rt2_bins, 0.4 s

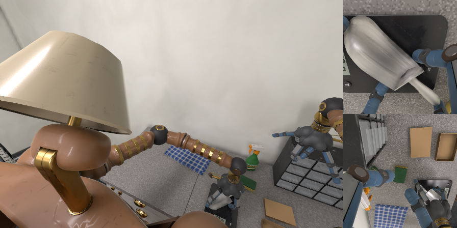R 700 -581 1251, 0 0 -100, -71 71 0, 33, tips 0 -27 179, 146 0 157, 0 26 179, -147 0 157. L 530 -318 954, 1 0 -100, 71 71 0, 65, tips 0 43 178, 116 0 177, -1 -41 178, -118 0 176. Camera -27 -231 1837, 75 35 -55, 43 -90 1

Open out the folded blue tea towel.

0 128 128 128 128 128 128 211 128 128 128 128 128 128 128 128 128 128 128 128 128 128 128 128 128 128 140 128 135 128 146 128 116 128 120 128 111 128 118
